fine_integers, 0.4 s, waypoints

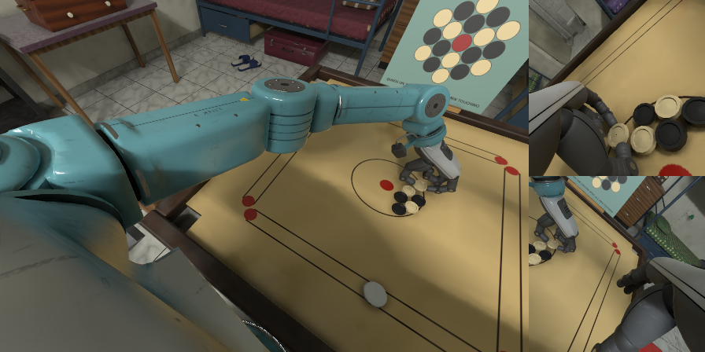R 526 -212 870, 0 0 -100, 100 0 0, 96, tips 15 -12 123, 21 106 124, 4 106 125. L 687 -36 702, 0 0 -100, -26 97 0, 14, tips 17 -26 107, 18 -66 108, 6 -43 65. Camera 221 49 1143, 44 40 -81, 67 -74 0
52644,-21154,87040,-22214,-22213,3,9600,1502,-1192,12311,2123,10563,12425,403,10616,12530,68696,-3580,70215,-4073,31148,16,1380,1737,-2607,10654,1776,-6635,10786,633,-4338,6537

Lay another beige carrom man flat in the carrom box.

52642,-21155,87034,-22216,-22212,8,9600,1501,-1190,12311,2123,10560,12426,403,10614,12531,68703,-3157,72931,-4131,31120,18,0,1702,-2769,10521,1741,-6277,10645,632,-4437,6479
